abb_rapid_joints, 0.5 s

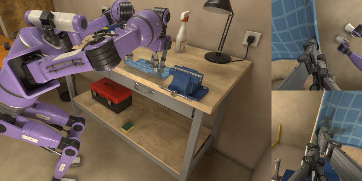R joints 144 61 -82 81 -72 100 -86, 670 -95 985, 1 1 -100, 67 75 1, 0. L joints 137 64 -64 110 112 -105 39, 521 50 988, 1 0 -100, -66 -75 -1, 0. Torso joints 234. Camera 516 -917 1397, 5 83 -55, 100 -6 0
T_ROB_R: MoveAbsJ [143.6,61.2,-82.3,81.1,-71.7,99.5,-85.7], vmax, fine, tool0;
T_ROB_R: g_MoveTo 0.0;
T_ROB_L: MoveAbsJ [136.6,64.4,-64.1,110.2,111.6,-104.6,39.3], vmax, fine, tool0;
T_ROB_L: g_MoveTo 0.0;
Set_torso [234.1];

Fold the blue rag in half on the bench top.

T_ROB_R: MoveAbsJ [143.9,62.5,-82.2,82.4,-71.3,100.2,-85.6], vmax, fine, tool0;
T_ROB_R: g_MoveTo 0.8;
T_ROB_L: MoveAbsJ [137.6,63.7,-64.6,110.4,112.7,-104.2,40.4], vmax, fine, tool0;
